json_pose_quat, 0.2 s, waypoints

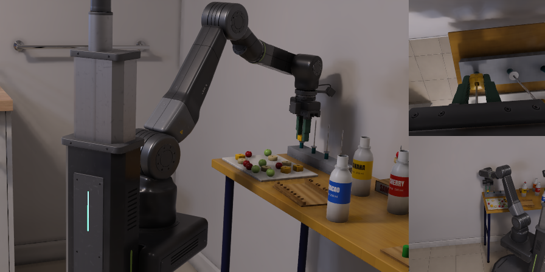R 628 -233 887, 0 0 -100, -65 -76 0, 24. Base. Camera -1405 -837 1352, 88 41 -22, 43 -90 4
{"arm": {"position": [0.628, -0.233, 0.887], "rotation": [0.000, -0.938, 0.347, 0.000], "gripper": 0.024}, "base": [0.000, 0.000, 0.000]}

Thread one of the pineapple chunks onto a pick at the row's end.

{"arm": {"position": [0.628, -0.233, 0.885], "gripper": 0.018}}
